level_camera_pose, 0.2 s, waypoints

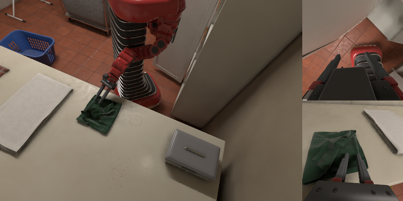R -213 825 495, -49 59 -64, -79 0 61, 25. L 335 1053 1437, 0 100 0, 38 0 -92, 80. Camera 1750, 10 84 53, 99 -12 0
R447706374451559436421500561025 L584763609500600500538500408080

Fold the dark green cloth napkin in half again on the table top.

R447707374451558435420500560025
